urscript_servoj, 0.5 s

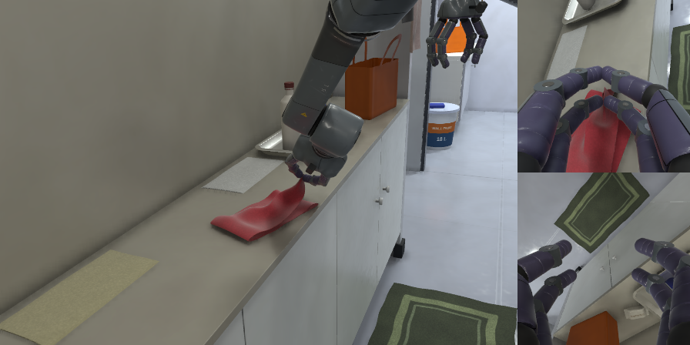R joints 95 30 -83 97 96 -99 -23, 644 -39 1124, 0 0 -100, 0 100 0, 79, tips 22 -49 176, 22 49 176, -22 49 176, -22 -49 176. L joints 44 117 -82 121 -127 -6 -94, 497 486 937, 82 -12 -57, -47 -72 -52, 0, tips 22 4 177, 22 -9 177, -22 -9 178, -22 9 178. Torso joints 676. Camera -434 884 1320, 89 -26 -36, -31 -95 -7
servoj([1.6621, 0.5313, -1.4483, 1.6865, 1.6689, -1.7295, -0.4027]) # right
rq_move(121) # right
set_thumb([0.022, -0.049, 0.176]) # right
set_index([0.022, 0.049, 0.176]) # right
set_middle([-0.022, 0.049, 0.176]) # right
set_ring([-0.022, -0.049, 0.176]) # right
servoj([0.7666, 2.0506, -1.4284, 2.1038, -2.2124, -0.0965, -1.6338]) # left
rq_move(255) # left
set_thumb([0.022, 0.004, 0.177]) # left
set_index([0.022, -0.009, 0.177]) # left
set_middle([-0.022, -0.009, 0.178]) # left
set_ring([-0.022, 0.009, 0.178]) # left
set_torso([0.676])

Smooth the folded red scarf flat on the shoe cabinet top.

rq_move(120) # right
set_thumb([0.022, -0.050, 0.176]) # right
set_index([0.022, 0.050, 0.176]) # right
set_middle([-0.022, 0.050, 0.176]) # right
set_ring([-0.022, -0.050, 0.176]) # right
servoj([0.2756, 2.1102, -1.0132, 2.0706, -2.3002, -0.1884, -1.3661]) # left
set_thumb([0.022, -0.013, 0.169]) # left
set_index([0.022, 0.015, 0.166]) # left
set_middle([-0.022, 0.017, 0.165]) # left
set_ring([-0.022, -0.016, 0.165]) # left
